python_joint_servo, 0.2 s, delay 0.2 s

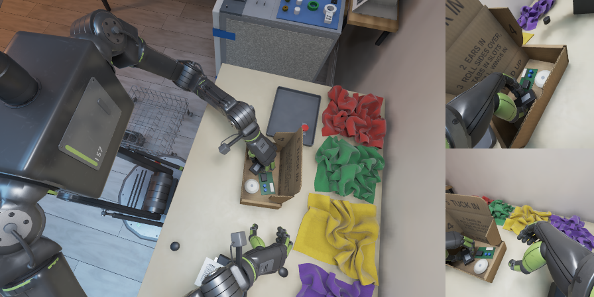R joints 40 46 -42 105 60 -54 53, 528 -131 953, -2 61 -79, 100 3 -1, 51, tips 16 14 125, 21 79 125, 4 80 125, -12 80 122, -27 82 110. L joints 27 24 -36 104 29 -73 13, 491 92 834, 0 -1 -100, -88 48 -1, 24, tips 15 -28 124, 24 -67 125, 7 -68 126, -10 -43 56, -22 -42 51. Torso joints 443. Base. Camera 423 -176 1615, -8 36 -93, 98 18 -1
right.servo_j([0.700, 0.807, -0.725, 1.840, 1.051, -0.943, 0.921])
right.gripper.move(0.051)
right.move_thumb(0.016, 0.014, 0.125)
right.move_index(0.021, 0.079, 0.125)
right.move_middle(0.004, 0.080, 0.125)
right.move_ring(-0.012, 0.080, 0.122)
right.move_little(-0.027, 0.082, 0.110)
left.servo_j([0.463, 0.417, -0.636, 1.816, 0.501, -1.273, 0.222])
left.gripper.move(0.024)
left.move_thumb(0.015, -0.028, 0.124)
left.move_index(0.024, -0.067, 0.125)
left.move_middle(0.007, -0.068, 0.126)
left.move_ring(-0.010, -0.043, 0.056)
left.move_little(-0.022, -0.042, 0.051)
torso.move(0.443)
base.move(0.000, 0.000, 0.000)

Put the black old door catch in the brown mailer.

right.servo_j([0.703, 0.803, -0.727, 1.831, 1.054, -0.943, 0.916])
right.move_index(0.021, 0.080, 0.125)
right.move_middle(0.004, 0.079, 0.125)
right.move_ring(-0.012, 0.081, 0.122)
left.servo_j([0.443, 0.417, -0.640, 1.789, 0.490, -1.229, 0.212])
left.gripper.move(0.010)
left.move_thumb(0.017, -0.043, 0.120)
left.move_index(0.023, -0.060, 0.123)
left.move_middle(0.006, -0.057, 0.121)
left.move_ring(-0.010, -0.043, 0.057)
